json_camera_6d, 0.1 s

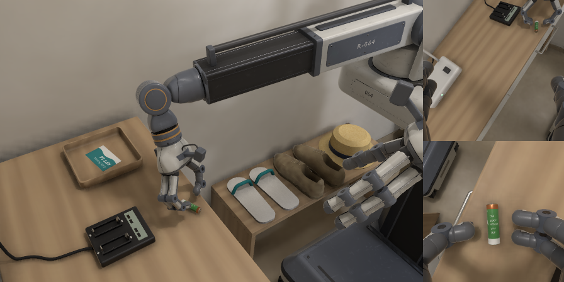R -45 132 835, 29 90 34, -51 44 -74, 36, tips 0 -27 129, 12 26 130, -12 26 130. L 180 57 502, -70 49 52, 40 -33 85, 126, tips 0 75 145, 12 -74 147, -12 -74 147. Camera 662, 0 -77 -64
{"right": {"position": [-0.045, 0.132, 0.835], "rotation": [0.813, -0.044, -0.581, -0.505, 0.443, -0.741], "gripper": 0.036, "thumb": [0.000, -0.027, 0.129], "index": [0.012, 0.026, 0.130], "middle": [-0.012, 0.026, 0.130]}, "left": {"position": [0.180, 0.057, 0.502], "rotation": [-0.591, -0.806, -0.036, 0.401, -0.332, 0.854], "gripper": 0.126, "thumb": [0.000, 0.075, 0.145], "index": [0.012, -0.074, 0.147], "middle": [-0.012, -0.074, 0.147]}}

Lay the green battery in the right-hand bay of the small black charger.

{"right": {"position": [-0.044, 0.133, 0.834], "rotation": [0.813, -0.043, -0.580, -0.505, 0.443, -0.741], "gripper": 0.034, "thumb": [0.000, -0.025, 0.129], "index": [0.012, 0.024, 0.130], "middle": [-0.012, 0.024, 0.130]}, "left": {"position": [0.180, 0.057, 0.502], "rotation": [-0.591, -0.806, -0.036, 0.400, -0.332, 0.854], "gripper": 0.126, "thumb": [0.000, 0.075, 0.145], "index": [0.012, -0.074, 0.147], "middle": [-0.012, -0.074, 0.147]}}
